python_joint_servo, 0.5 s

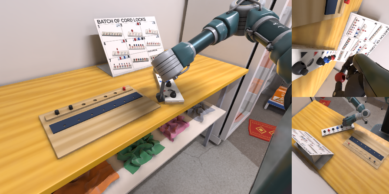R joints 110 43 -122 126 -140 115 -135, 483 -281 110, -4 -94 -34, 99 1 -15, 10, tips 18 29 106, 18 64 108, 6 44 67, -10 42 60, -21 40 54. Torso joints 531. Base. Camera 138 249 367, 57 -62 -53, -71 -70 4
arm.servo_j([1.924, 0.757, -2.133, 2.198, -2.436, 2.012, -2.354])
arm.gripper.move(0.010)
arm.move_thumb(0.018, 0.029, 0.106)
arm.move_index(0.018, 0.064, 0.108)
arm.move_middle(0.006, 0.044, 0.067)
arm.move_ring(-0.010, 0.042, 0.060)
arm.move_little(-0.021, 0.040, 0.054)
torso.move(0.531)
base.move(0.000, 0.000, 0.000)

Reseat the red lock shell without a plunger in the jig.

arm.servo_j([2.073, 0.539, -2.368, 2.136, -2.310, 1.996, -2.321])
arm.gripper.move(0.007)
arm.move_thumb(0.017, 0.029, 0.106)
arm.move_index(0.019, 0.061, 0.106)
arm.move_middle(0.006, 0.043, 0.066)
arm.move_ring(-0.011, 0.042, 0.059)
arm.move_little(-0.021, 0.041, 0.053)
torso.move(0.529)
